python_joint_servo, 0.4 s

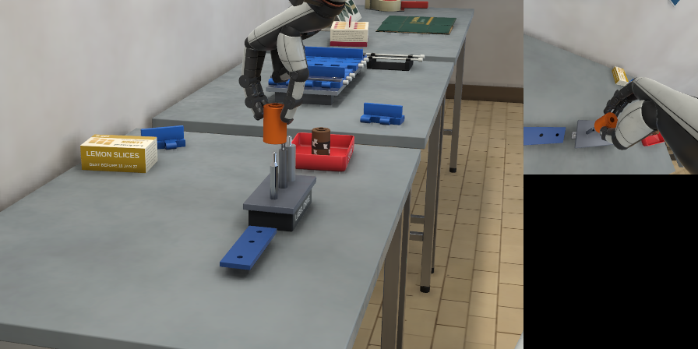R joints 4 -1 101 -21 51 2, 637 -36 1058, 1 2 -100, 97 -25 0, 30, tips 22 40 176, 34 91 178, 8 93 177, -15 61 79, -31 59 72. Torso joints 405. Base. Camera -4 1235 1404, 44 -84 -31, -89 -46 0
arm.servo_j([0.065, -0.026, 1.768, -0.374, 0.888, 0.030])
arm.gripper.move(0.030)
arm.move_thumb(0.022, 0.040, 0.176)
arm.move_index(0.034, 0.091, 0.178)
arm.move_middle(0.008, 0.093, 0.177)
arm.move_ring(-0.015, 0.061, 0.079)
arm.move_little(-0.031, 0.059, 0.072)
torso.move(0.405)
base.move(0.000, 0.000, 0.000)

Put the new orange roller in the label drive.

arm.servo_j([0.060, -0.025, 1.787, -0.379, 0.868, 0.037])
arm.gripper.move(0.015)
arm.move_thumb(0.023, 0.064, 0.169)
arm.move_index(0.032, 0.079, 0.174)
arm.move_middle(0.008, 0.081, 0.173)
arm.move_little(-0.030, 0.059, 0.072)
